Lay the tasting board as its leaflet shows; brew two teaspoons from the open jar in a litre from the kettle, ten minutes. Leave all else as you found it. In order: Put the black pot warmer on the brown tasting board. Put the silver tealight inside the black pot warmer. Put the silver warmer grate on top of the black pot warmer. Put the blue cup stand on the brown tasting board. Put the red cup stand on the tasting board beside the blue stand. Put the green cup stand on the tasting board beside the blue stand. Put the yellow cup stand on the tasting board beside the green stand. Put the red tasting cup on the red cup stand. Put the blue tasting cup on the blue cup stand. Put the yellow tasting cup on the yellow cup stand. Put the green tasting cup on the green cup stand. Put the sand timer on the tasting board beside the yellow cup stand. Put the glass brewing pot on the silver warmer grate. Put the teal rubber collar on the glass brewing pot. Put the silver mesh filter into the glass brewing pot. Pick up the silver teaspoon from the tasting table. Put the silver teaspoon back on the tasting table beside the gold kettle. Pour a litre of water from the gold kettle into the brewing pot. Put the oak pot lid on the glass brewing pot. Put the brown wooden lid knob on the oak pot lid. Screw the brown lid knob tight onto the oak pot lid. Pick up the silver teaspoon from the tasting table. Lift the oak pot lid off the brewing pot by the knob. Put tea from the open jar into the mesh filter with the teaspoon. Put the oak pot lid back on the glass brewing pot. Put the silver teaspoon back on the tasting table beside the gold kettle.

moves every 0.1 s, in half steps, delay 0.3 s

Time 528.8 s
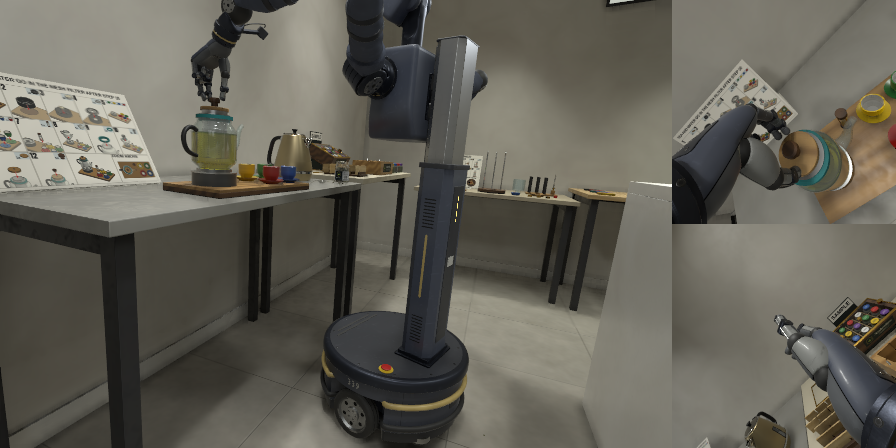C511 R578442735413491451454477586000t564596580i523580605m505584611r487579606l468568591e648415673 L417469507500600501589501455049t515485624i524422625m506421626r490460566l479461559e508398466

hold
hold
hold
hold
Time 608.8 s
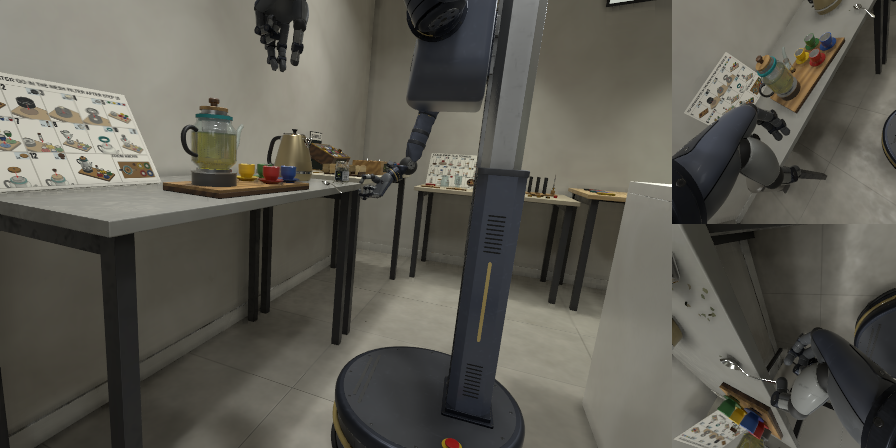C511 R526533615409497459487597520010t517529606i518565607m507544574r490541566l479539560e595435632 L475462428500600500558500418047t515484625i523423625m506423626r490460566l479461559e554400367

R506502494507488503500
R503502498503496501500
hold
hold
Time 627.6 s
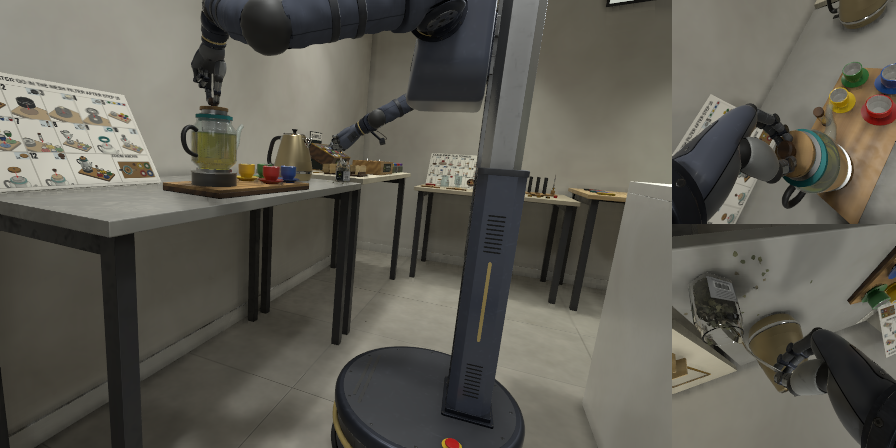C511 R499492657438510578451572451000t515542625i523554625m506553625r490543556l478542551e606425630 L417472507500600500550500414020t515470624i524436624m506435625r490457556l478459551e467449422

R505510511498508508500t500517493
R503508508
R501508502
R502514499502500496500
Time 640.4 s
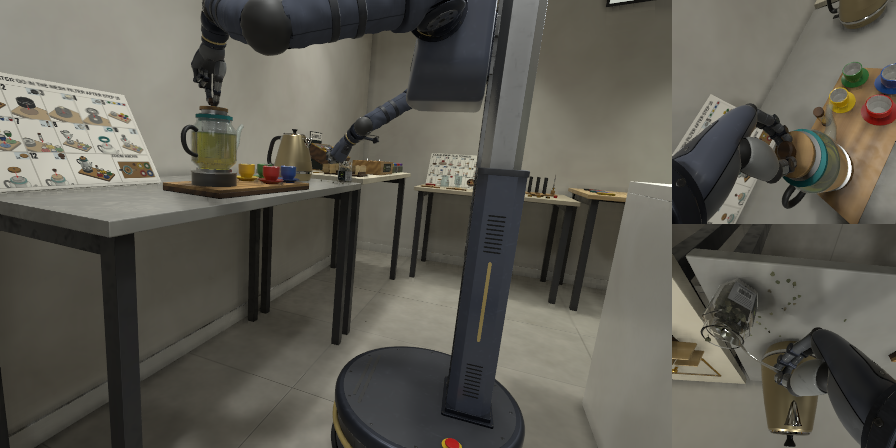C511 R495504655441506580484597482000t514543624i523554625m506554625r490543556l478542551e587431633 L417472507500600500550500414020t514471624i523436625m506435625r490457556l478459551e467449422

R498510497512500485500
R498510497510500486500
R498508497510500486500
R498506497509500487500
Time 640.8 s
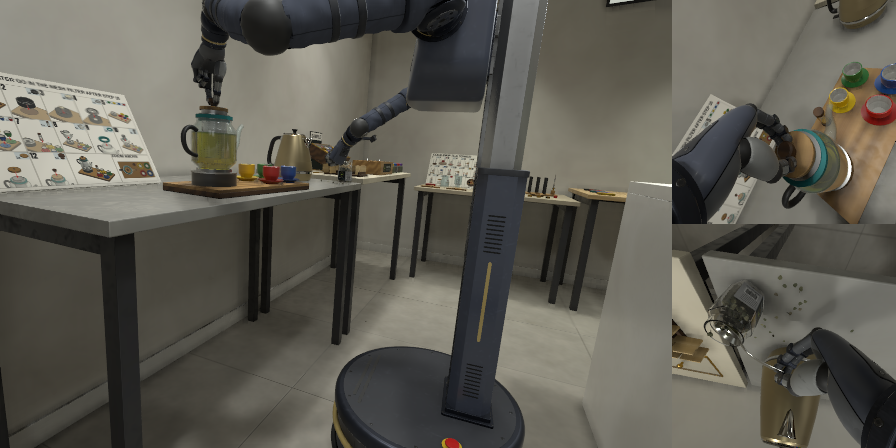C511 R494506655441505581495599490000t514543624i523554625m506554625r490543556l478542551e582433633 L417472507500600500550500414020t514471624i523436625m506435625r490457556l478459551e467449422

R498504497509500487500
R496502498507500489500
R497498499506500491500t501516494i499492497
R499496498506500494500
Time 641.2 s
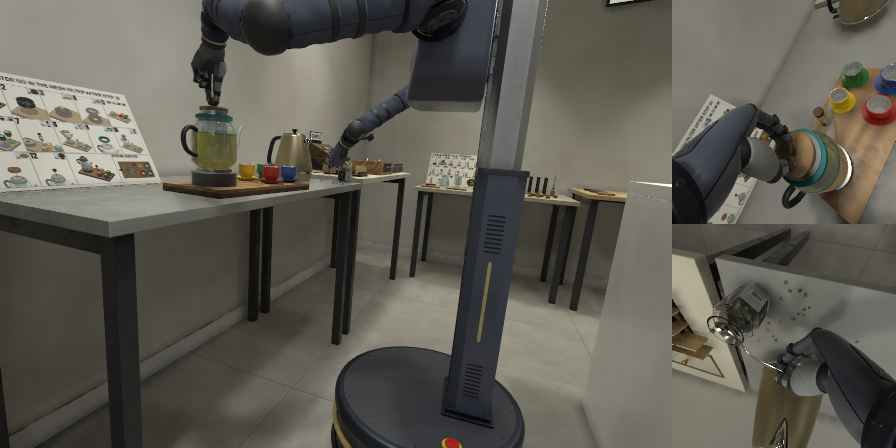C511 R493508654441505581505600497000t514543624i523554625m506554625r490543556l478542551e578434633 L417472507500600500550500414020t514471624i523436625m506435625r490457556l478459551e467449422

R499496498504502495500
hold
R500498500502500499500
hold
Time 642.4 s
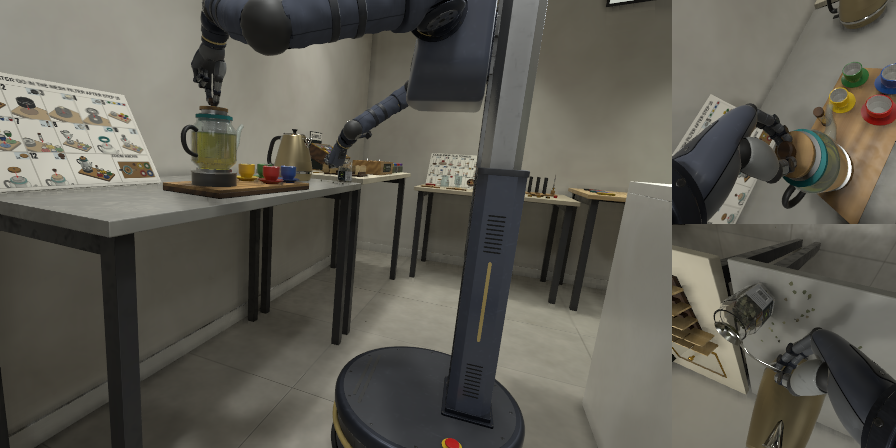C511 R493507654442505581511599502000t514542624i524554625m506554625r490543556l478542551e575435633 L417472507500600500550500414020t514471624i523436625m506435625r490457556l478459551e467449422

R487500513498522494500
R484500515498524494500e451502493
R484500512497524495500
R490498506496516500500 Lt499481494
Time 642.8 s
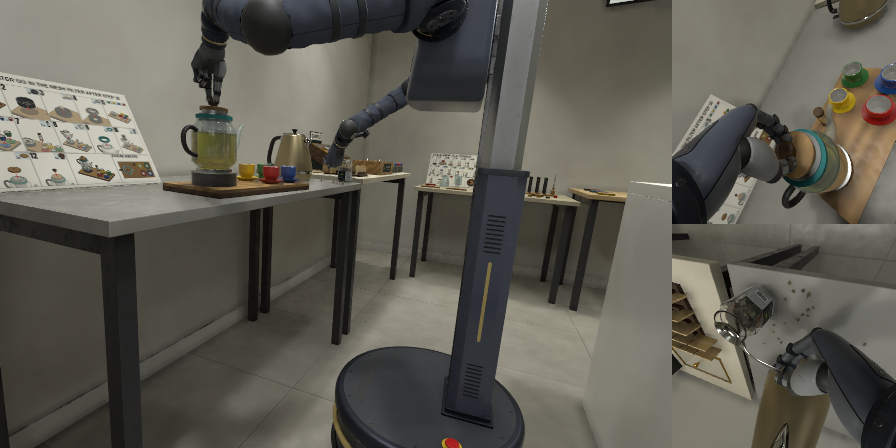C511 R492507656452507587514599499000t514542624i524554625m506554625r490543556l478542551e570436633 L417472507500600500550500414020t514471624i523436625m506435625r490457556l478459551e467449422

R498494501495506508500
R503488501492502514500
R504484502491500520500
R504480502489498524500m499493497
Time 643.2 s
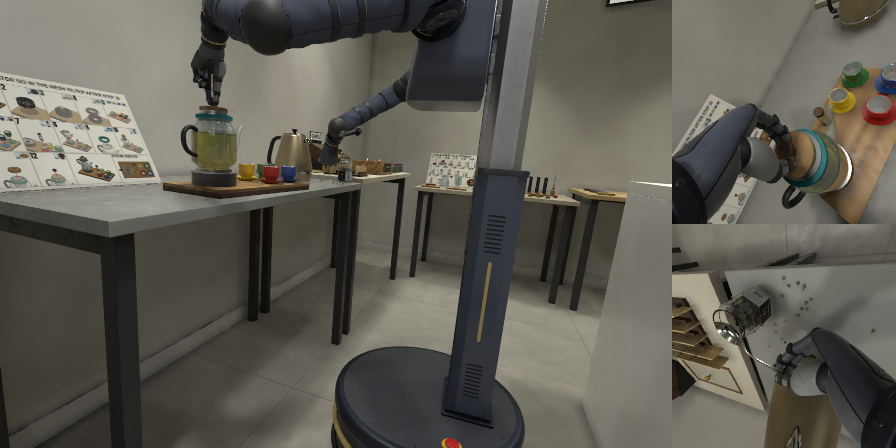C511 R489507658462510592514599495000t514542624i524554625m506554625r490543556l478542551e564436631 L417472507500600500550500414020t514471624i523437625m506435625r490457556l478459551e467449422

R506480501487500525500
R507480503487500525500 Lt502481494
R508480505487500525500
R510482505487500525500
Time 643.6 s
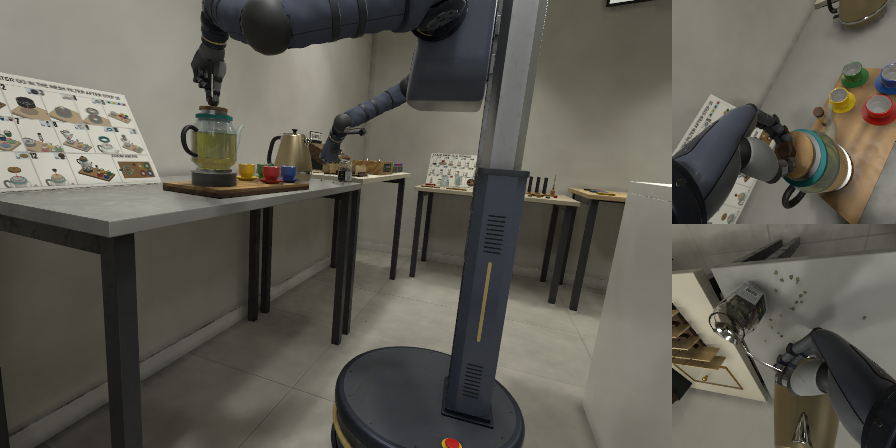C511 R490503658461511591496599486000t514542624i524554625m506554625r490543556l478542551e573433633 L417472507500600500550500414020t513471624i523437625m506435625r490457556l478459551e467449422

R510482505487500525500
R512482504487498525500
R513482506488498526500
R513484506488500526500
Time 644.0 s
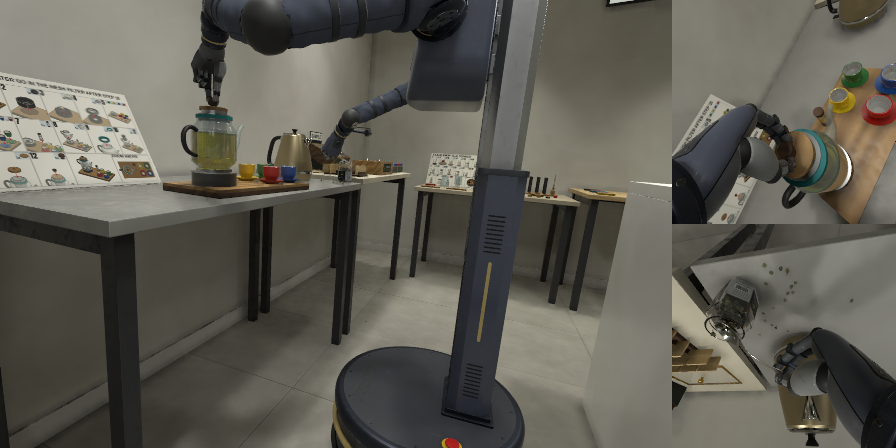C511 R492500659459513590480595478000t514542624i524554625m506554625r490543556l478542551e580432634 L417472507500600500550500414020t513471624i523437625m506435625r490457556l478459551e467449422

R513486506487500525500
R513486506487500525500
R514486508487500525500
R514486508487500525500
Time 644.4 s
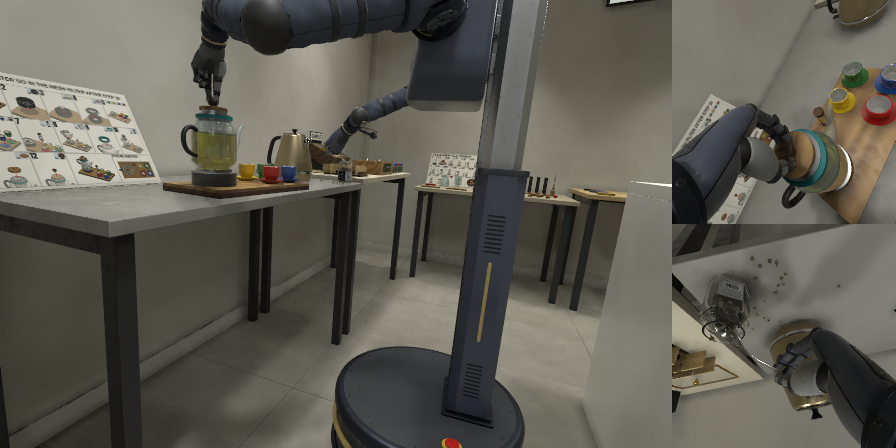C511 R495496660456513589462587468000t514542624i524554625m506554625r490543556l478542551e590429633 L417472507500600500550500414020t513471624i523437625m506435625r490457556l478459551e467449422

R514486508490500525500 Lt503481494
R517488508490500525500
R517490508487500525500
R517490508487500525500
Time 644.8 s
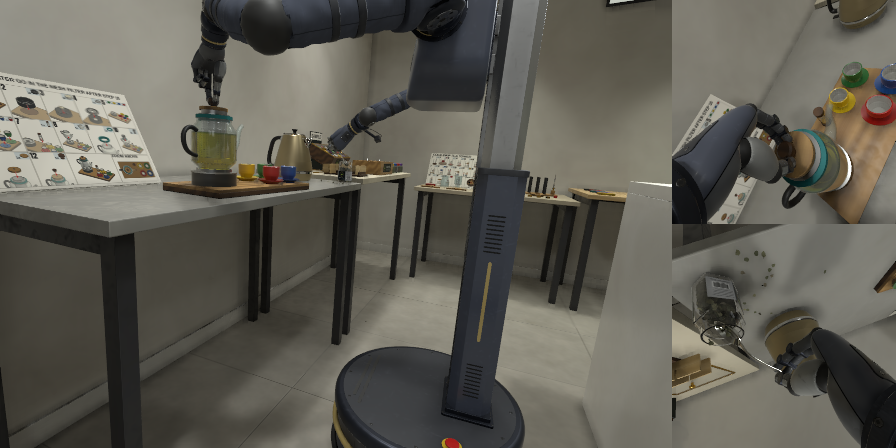C511 R498493662453513588445573460000t514543624i524554625m506554625r490543556l478542551e600427631 L417472507500600500550500414020t513471624i523437625m506435625r490457556l478459551e467449422

R517492508487500525500
R517494508489500524500
R515496509491500523500
R511496507492500517500
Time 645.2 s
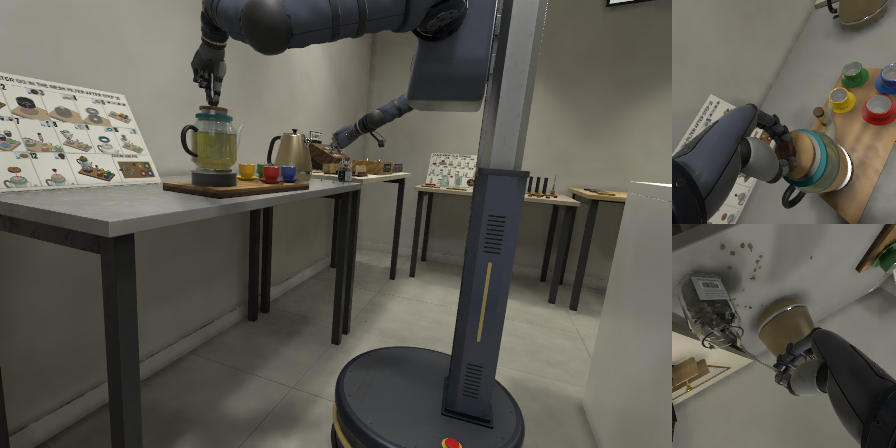C511 R501491664451513586432557454000t514542624i524554625m506554625r490543556l478542551e606424630 L417472507500600500550500414020t514471624i523437625m506435625r490457556l478459551e467449422

R507498503493498511500
hold
Ri498491496
R500498500
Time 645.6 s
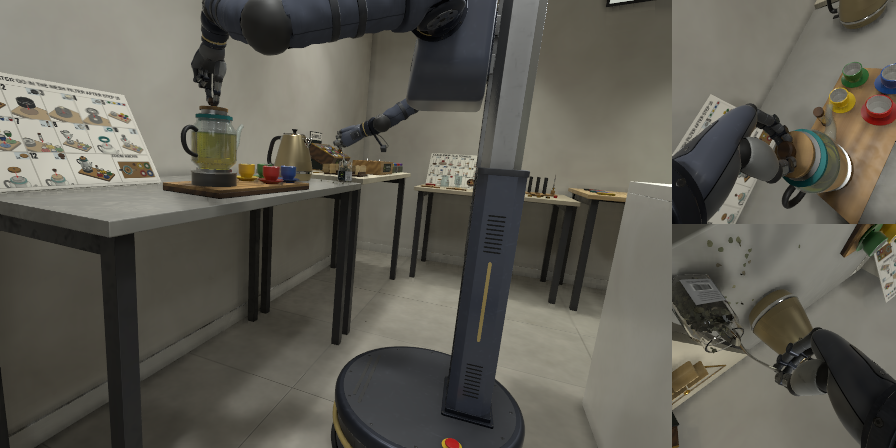C511 R504490665449512585426545450000t514542624i524553625m506554625r490543556l478542551e609424629 L417472507500600500550500414020t514471624i523437625m506435625r490457556l478459551e467449422

hold
hold
hold
hold
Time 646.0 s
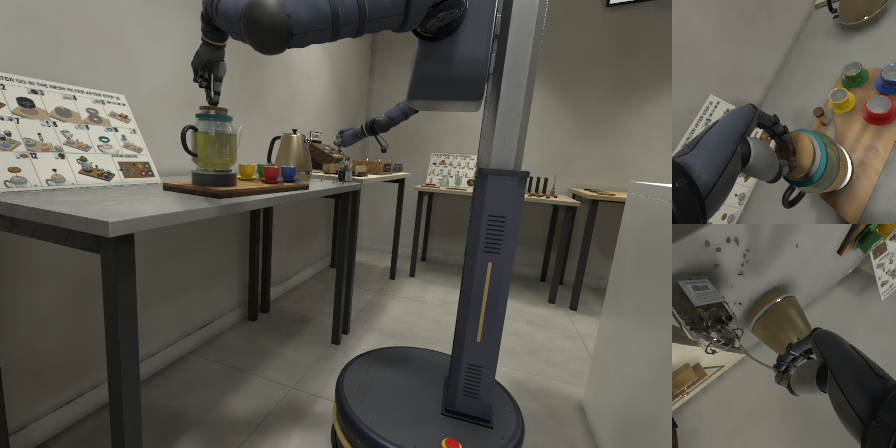C511 R504490665449512585426544449000t514542624i524553625m506554625r490543556l478542551e609424629 L417472507500600500550500414020t514471624i523437625m506435625r490457556l478459551e467449422

hold
hold
hold
hold
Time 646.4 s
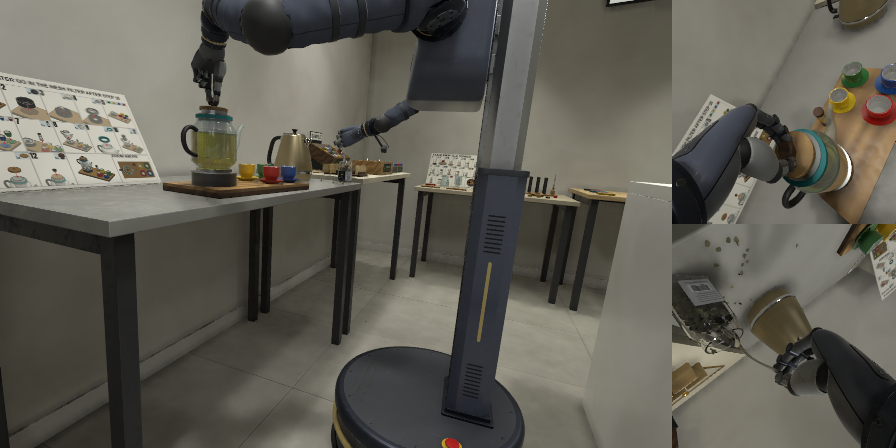C511 R504490665449512585426544449000t514542624i524553625m506554625r490543556l478542551e609424629 L417472507500600500550500414020t514471624i523437625m506435625r490457556l478459551e467449422

hold
hold
hold
hold
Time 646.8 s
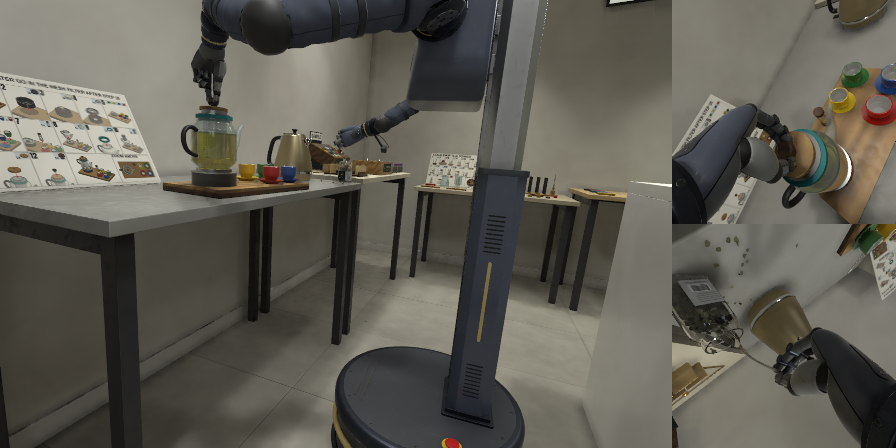C511 R504490665449512585426544449000t514542624i524553625m506554625r490543556l478542551e609424629 L417472507500600500550500414020t514471624i523437625m506435625r490457556l478459551e467449422

hold
hold
hold
hold
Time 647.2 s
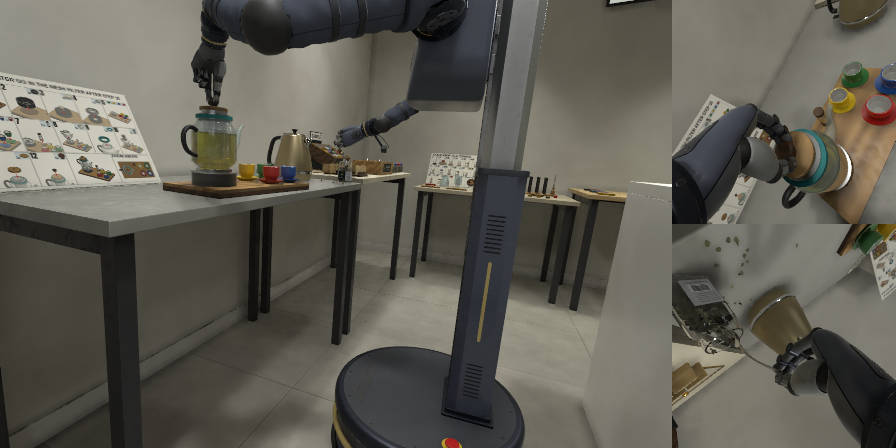C511 R504490665449512585426544449000t514542624i524553625m506554625r490543556l478542551e609424629 L417472507500600500550500414020t514471624i523437625m506435625r490457556l478459551e467449422

hold
hold
hold
hold
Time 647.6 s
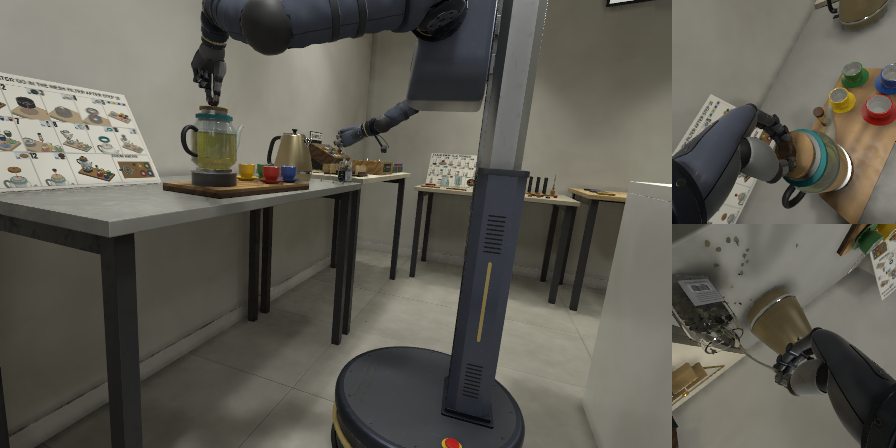C511 R504490665449512585426544449000t514542624i524553625m506554625r490543556l478542551e609424629 L417472507500600500550500414020t514471624i523437625m506435625r490457556l478459551e467449422

hold
hold
hold
hold
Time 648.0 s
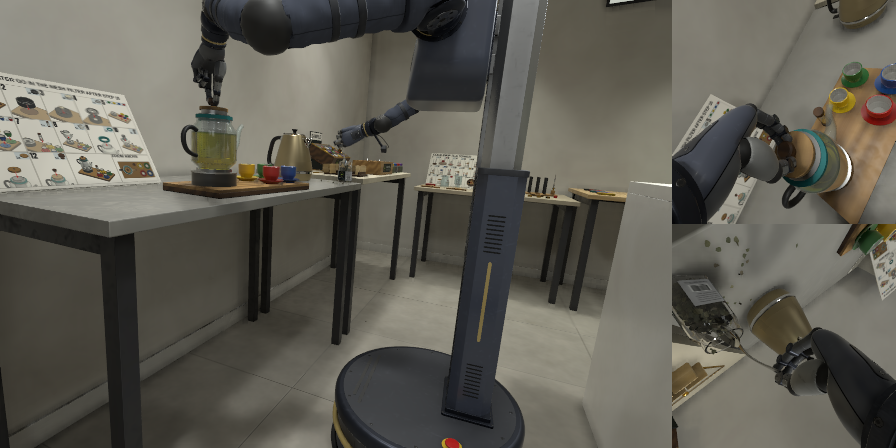C511 R504490665449512585426544449000t514542624i524553625m506554625r490543556l478542551e609424629 L417472507500600500550500414020t514471624i523437625m506435625r490457556l478459551e467449422

R502502499500502504500
R503506501501504509500
R504514500502504511500
R503518498502504511500
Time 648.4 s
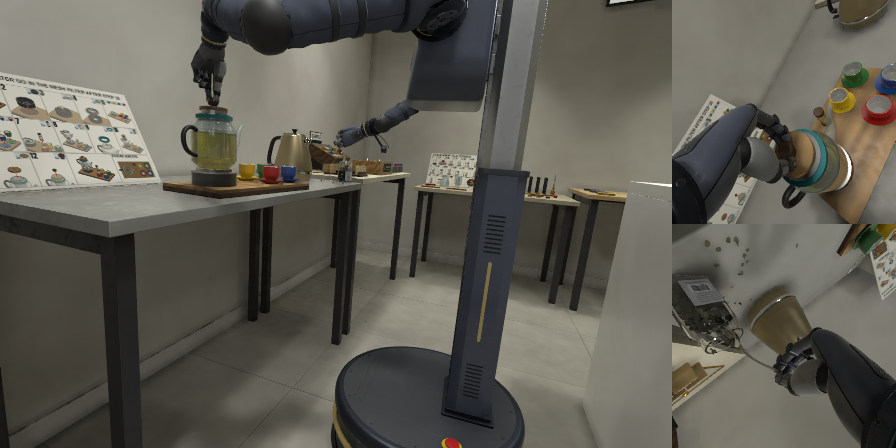C511 R504490665449511585425543450000t513542624i524553625m506554625r490543556l478542551e609424629 L417472507500600500550500414020t514471624i523437625m506435625r490457556l478459551e467449422

R502520499502504511500
R502522499502504511500
R501524497
R499522498502500499500
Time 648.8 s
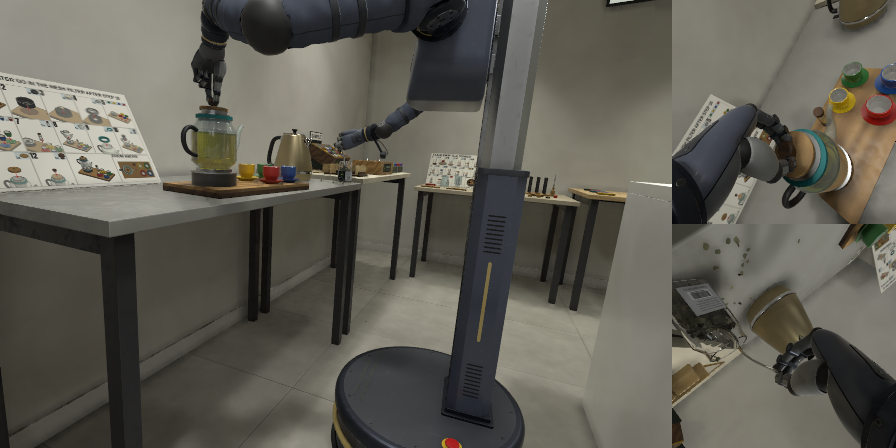C511 R505493665451507587421538453000t513542624i524552624m506555625r490543556l478542551e607425629 L417472507500600500550500414020t514471624i523437625m506435625r490457556l478459551e467449422

R496518498503500493500t504516494i498493497
R496514498504500488500
R495512496507500484500
R492510495508500483500
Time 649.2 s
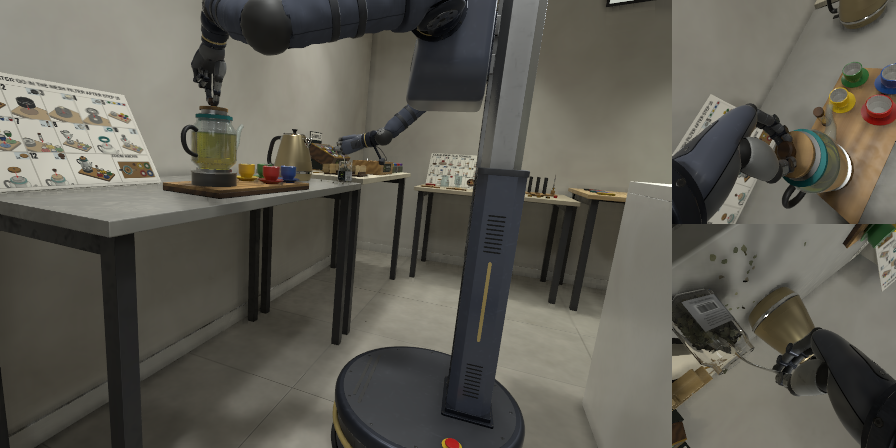C511 R505498665452504588420538454000t513542624i523552624m506555626r490543556l478542551e602427631 L417472507500600500550500414020t514471624i523437625m506435625r490457556l478459551e467449422

R493510497508502483500
R493508497508502483500
R495506496508500486500
R495506496508500486500
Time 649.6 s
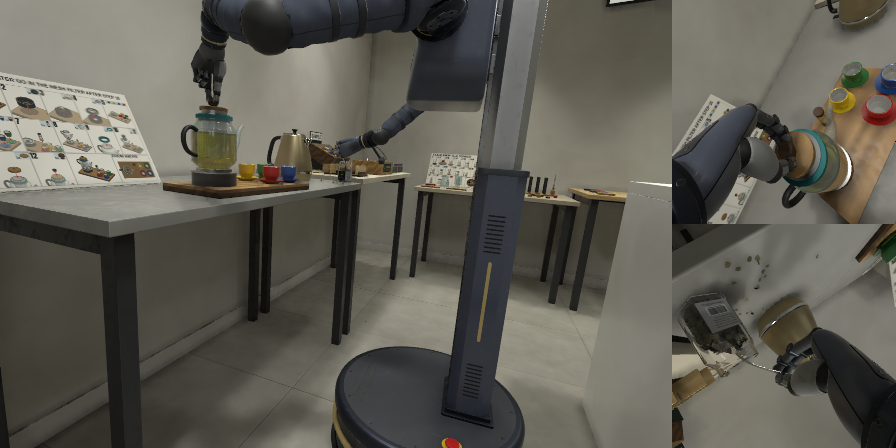C511 R503500664453505588425551457000t513542624i523552624m506555626r490543556l478542551e600428631 L417472507500600500550500414020t514471624i523437625m506435625r490457556l478459551e467449422

R496506498507500484500
R494506499507500484500
R496504498508500486500
R496504498508500486500
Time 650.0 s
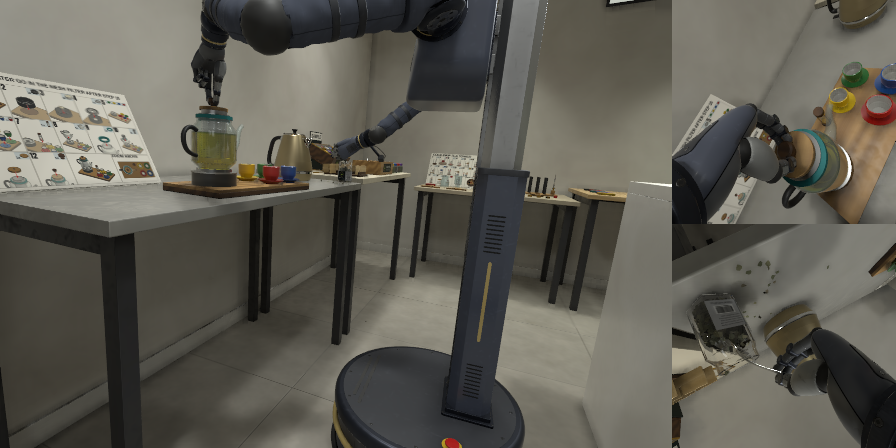C511 R502502664453505588432562461000t513542624i523552624m506555626r490543556l478542551e598429632 L417472507500600500550500414020t514471624i523437625m506435625r490457556l478459551e467449422

R499504498505500490500
R499502498503500493500
hold
hold
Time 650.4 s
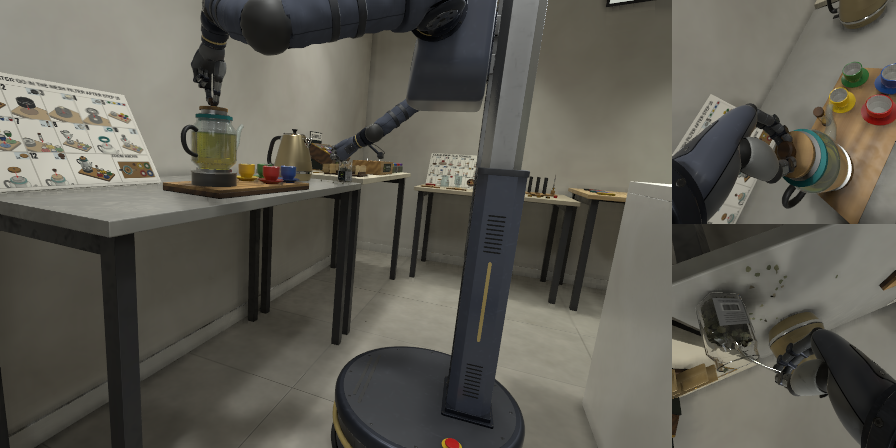C511 R501503663454505589438570464000t513542624i523552624m506555625r490543556l478542551e597429632 L417472507500600500550500414020t514471624i523437625m506435625r490457556l478459551e467449422

hold
hold
hold
hold
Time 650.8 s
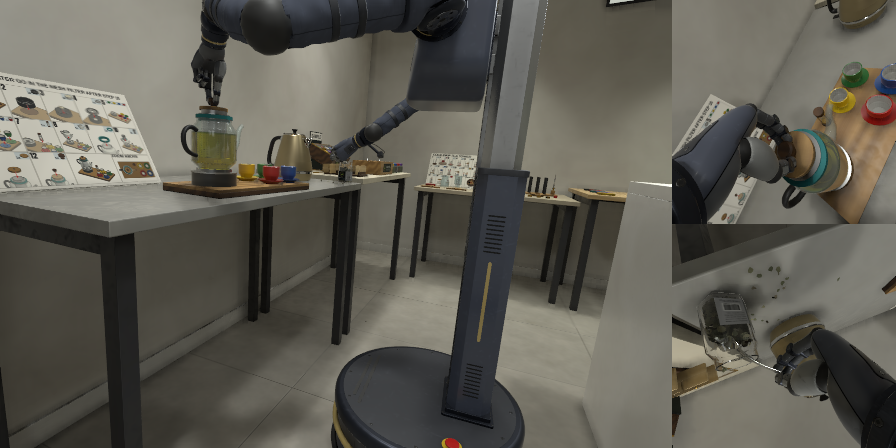C511 R501503663454505589439571464000t513542624i523552624m506555625r490543556l478542551e596429632 L417472507500600500550500414020t514471624i523437625m506435625r490457556l478459551e467449422

hold
hold
R500500500501500497500
R499500498502500496500
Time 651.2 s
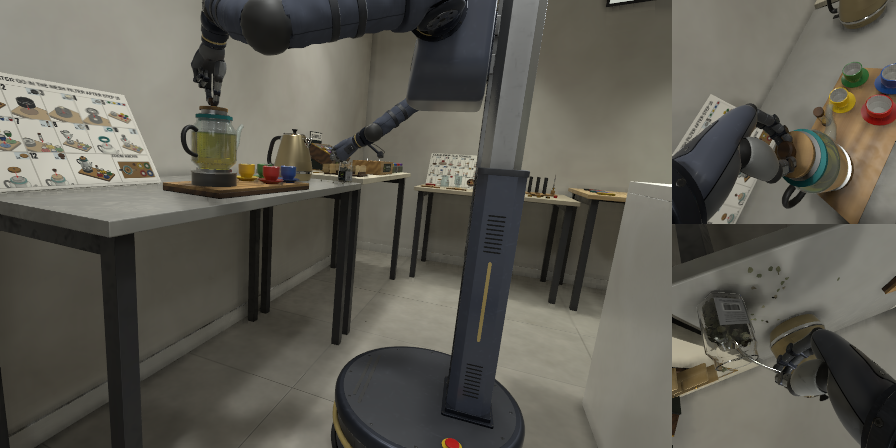C511 R501503663454505589439571464000t513542624i523552624m506555625r490543556l478542551e596429632 L417472507500600500550500414020t514471624i523437625m506435625r490457556l478459551e467449422

R496500498505500492500
R493500497505500490500
R491498496506500487500
R492498495508500486500
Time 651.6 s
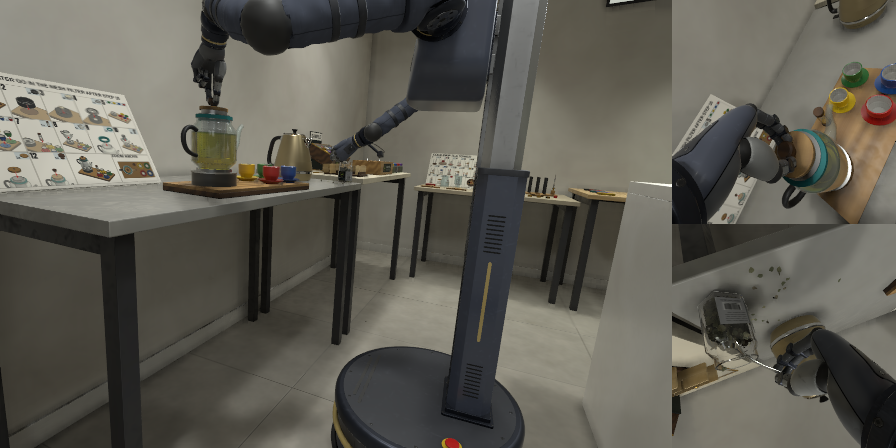C511 R501503663454505589441573465000t513542624i523553624m506555625r490543556l478542551e596429632 L417472507500600500550500414020t514471624i523437625m506435625r490457556l478459551e467449422

R494500494506500487500e482496505
R492500495506500487500
R493498497506500487500
R495502496506500487500
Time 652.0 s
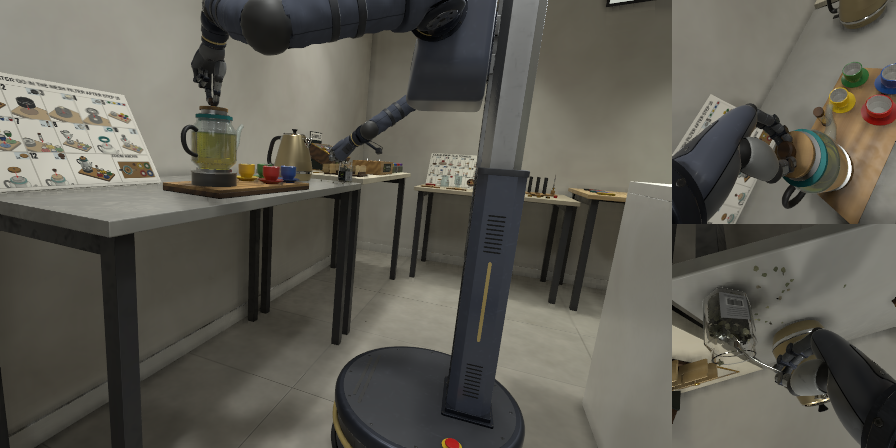C511 R499503662454505589449580469000t514542624i523553625m506554625r490543556l478542551e594430633 L417472507500600500550500414020t514471624i523437625m506435625r490457556l478459551e467449422

R492500495508500486500
R492500495508502486500
R492500495506502487500
R493502497506500487500 Lt503481494i500508498m499511496
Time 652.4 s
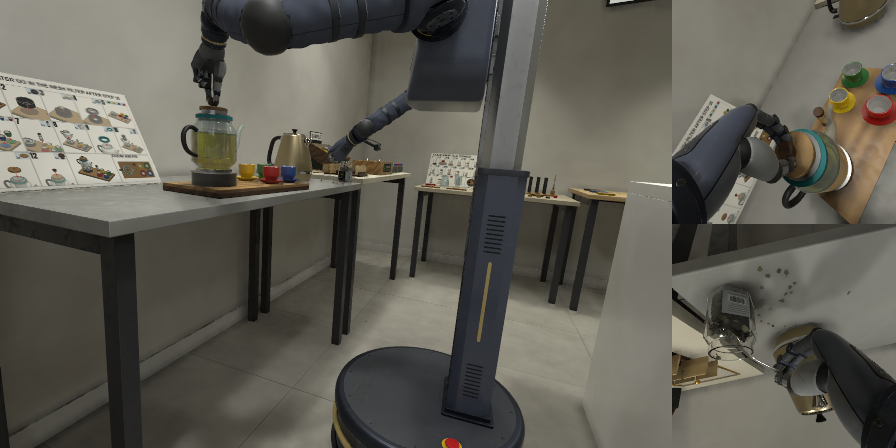C511 R498503661455505589457586473000t514542624i523553625m506554625r490543556l478542551e590429633 L417472507500600500550500414020t514471624i523437625m506435625r490457556l478459551e467449422

R493502497508500486500
R491500496506500487500
R490498495505500490500
R490498495505500490500
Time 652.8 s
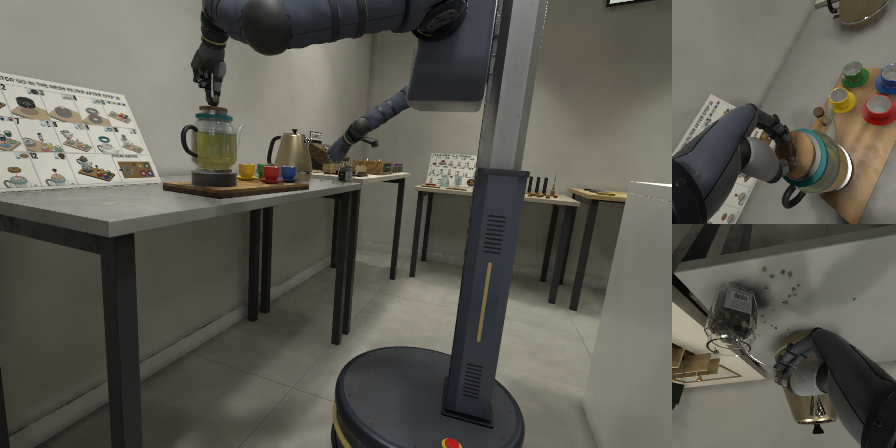C511 R496503661456505589466592478000t514542624i523553625m506554625r490543556l478542551e585429634 L417472507500600500550500414020t515471624i523437625m506435625r490457556l478459551e467449422

R492500495507500489500
R493500497507500489500
R495500496505500490500
R495502496506500487500
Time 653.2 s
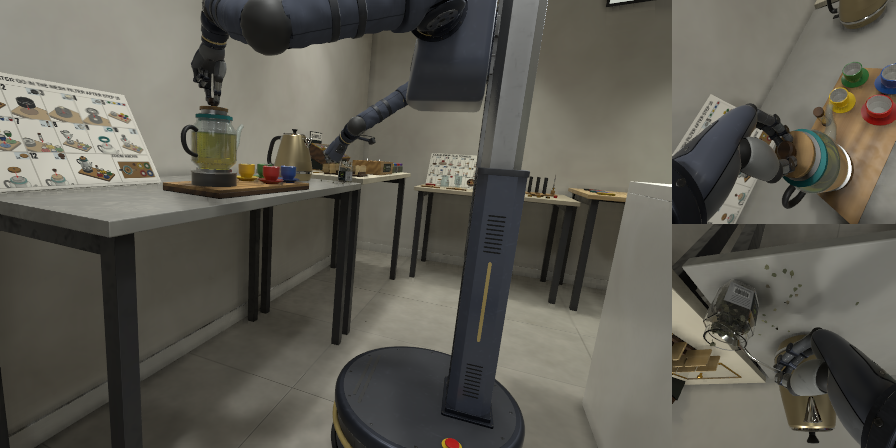C511 R494503659456505590476595483000t514542624i523553625m506554625r490543556l478542551e580430634 L417472507500600500550500414020t516471624i524437625m506435625r490457556l478459551e467449422

R495506496508500486500
R493508497509500485500
R494510499508502483500
R496508498508502483500 Lt500481494m500510496
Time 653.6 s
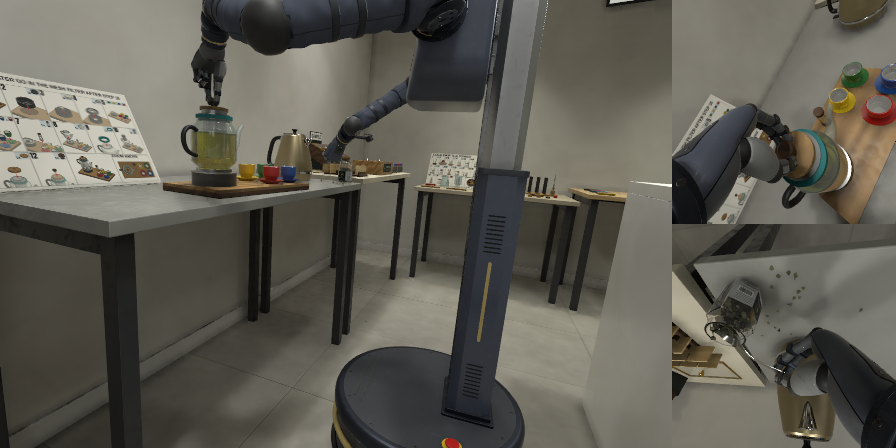C511 R493504659456505590485598488000t514542624i523553625m506554625r490543556l478542551e575430634 L417472507500600500550500414020t516471624i524437625m506435625r490457556l478459551e467449422

R498508497507500484500
R496510498507500484500
R497508499509500485500
R496508498508500486500
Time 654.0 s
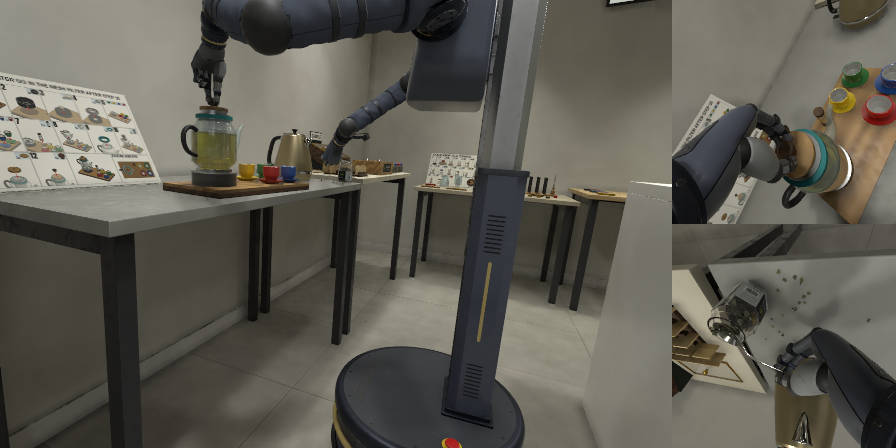C511 R492506658457505590498600494000t514542624i523553625m506554625r490543556l478542551e569431633 L417472507500600500550500414020t515471624i524437625m506435625r490457556l478459551e467449422

R499506498508500486500
R499504498506500487500
R499502498504500488500
R497500499505500490500e478498495
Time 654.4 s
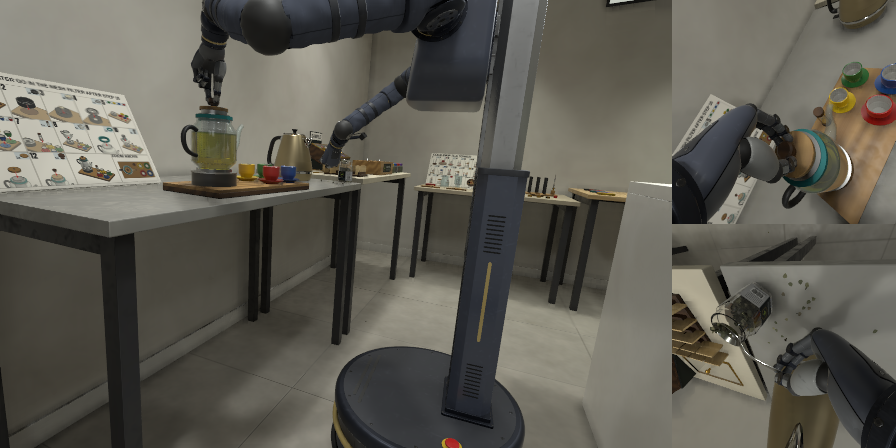C511 R491508658458504590508600499000t514542624i523553625m506554625r490543556l478542551e565432632 L417472507500600500550500414020t515471624i524437625m506435625r490457556l478459551e467449422

R497498499505500492500
hold
hold
hold
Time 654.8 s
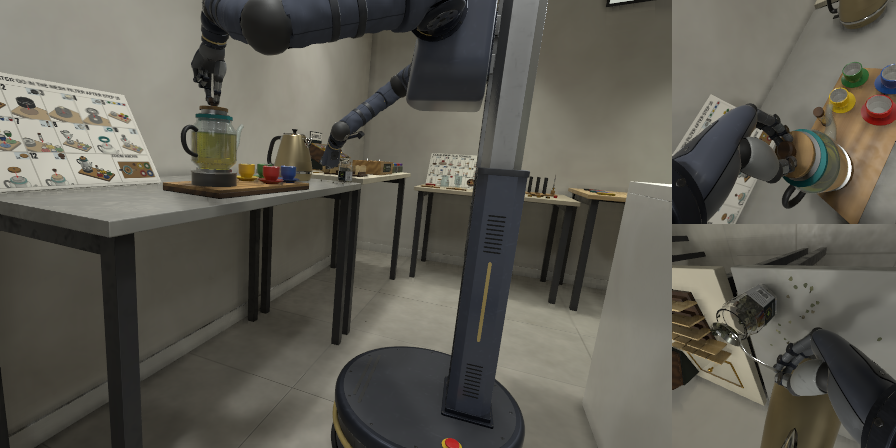C511 R491508658458504591516599504000t514542624i523553625m506554625r490543556l478542551e561432631 L417471507500600500550500414020t515471624i524437625m506435625r490457556l478459551e467449422

hold
hold
hold
hold
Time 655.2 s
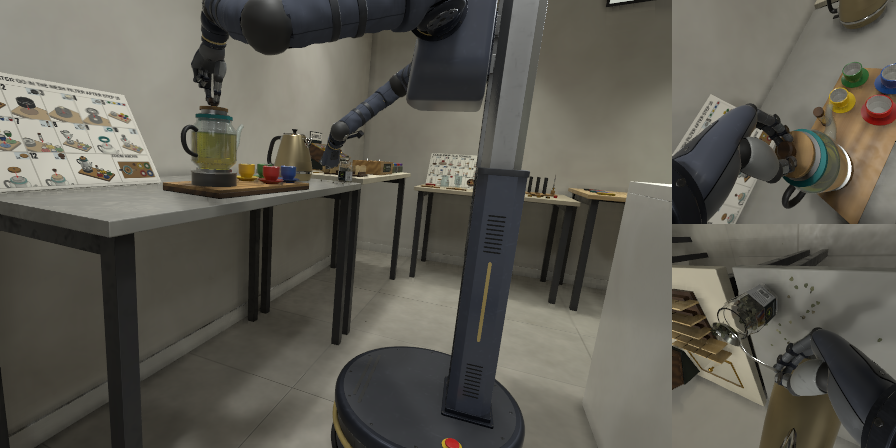C511 R490508658458504591517598504000t514542624i523553625m506554625r490543556l478542551e560432631 L417472507500600500550500414020t515471624i524437625m506435625r490457556l478459551e467449422

R502498499501500497500 L500496500
R503498501504500495500 L500494500
R500498500505500492500 L502486499
R500500500504500491500 L502476499
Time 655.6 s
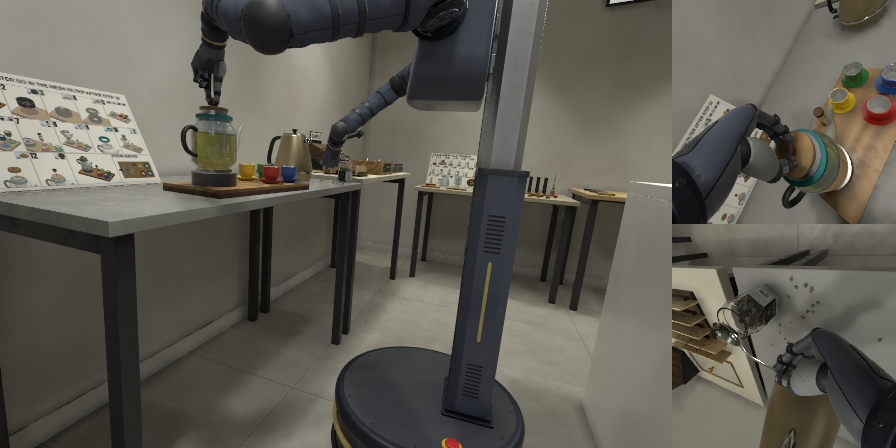C511 R491508658458504591518598504000t514542624i523553625m506554625r490543556l478542551e560431631 L417471507500600500550500414020t515471624i524437625m506435625r490457556l478459551e467449422

R501498502505500490500e496512498 L500462500
R503498501505502490500 L500454500t499482494i498508497
R503498501505502492500 L500460500
R500498500504500495500 L500474500
